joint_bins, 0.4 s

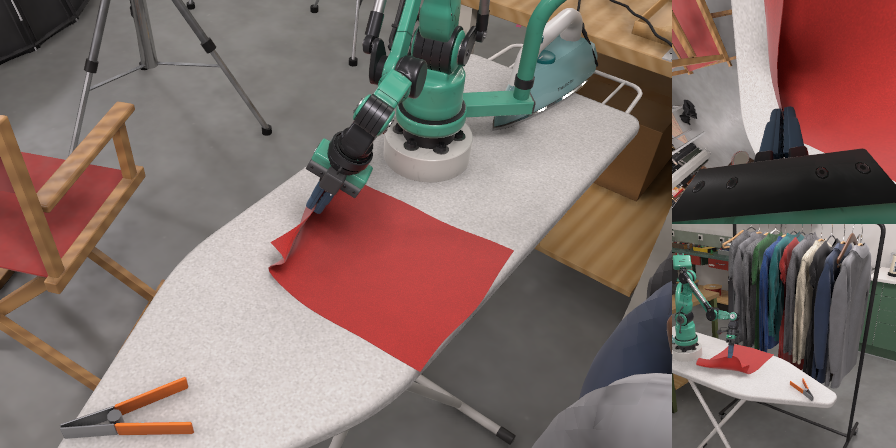R joints 30 10 143 -25 88 -5, 191 -195 958, -17 -39 -91, 36 83 -42, 2. Camera 941 -236 1622, -73 6 -68, 9 100 0

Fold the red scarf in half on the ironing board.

128 128 128 128 128 128 1
